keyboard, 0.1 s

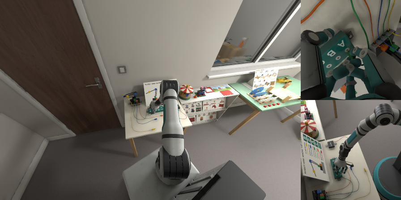R 3 906 768, -45 83 34, -18 -46 87, 52, tips 0 -70 146, 10 -5 147, -12 -18 92, -8 8 147, 14 5 119. Base. Camera 966, 0 71 71, 100 0 0

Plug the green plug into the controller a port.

> f1 x15
